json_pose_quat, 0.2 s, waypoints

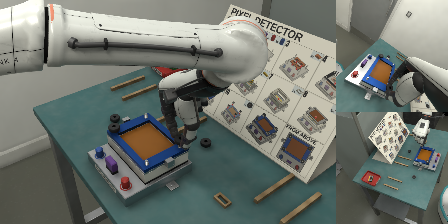R 540 -146 108, 0 0 -100, 34 94 0, 10, tips 22 43 176, 22 85 178, 10 63 89, -14 60 80, -31 59 72. Base. Camera 68 -517 611, 61 52 -59, 64 -77 -2
{"arm": {"position": [0.540, -0.146, 0.108], "rotation": [0.001, 0.174, 0.985, 0.002], "gripper": 0.010, "thumb": [0.022, 0.043, 0.176], "index": [0.022, 0.085, 0.178], "middle": [0.010, 0.063, 0.089], "ring": [-0.014, 0.060, 0.080], "little": [-0.031, 0.059, 0.072]}, "base": [0.000, 0.000, 0.000]}

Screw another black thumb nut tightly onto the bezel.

{"arm": {"position": [0.542, -0.144, 0.106], "gripper": 0.000, "thumb": [0.022, 0.053, 0.174], "index": [0.024, 0.075, 0.175], "ring": [-0.014, 0.061, 0.079], "little": [-0.030, 0.059, 0.072]}}
